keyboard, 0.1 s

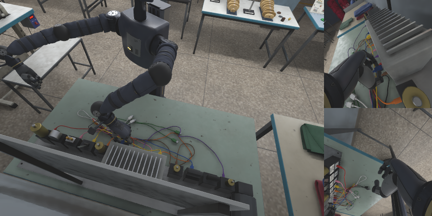R -679 708 620, 84 34 -41, -31 94 15, 10, tips 18 29 107, 18 65 108, 6 43 74, -10 41 66, -22 40 59. L -159 763 300, -6 97 -23, -97 0 24, 5, tips 18 -32 107, 19 -59 109, 7 -45 63, -10 -42 56, -22 -42 51. Base. Camera 862, 4 82 57, 100 -5 0

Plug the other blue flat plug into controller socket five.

L> a1 s1 x5
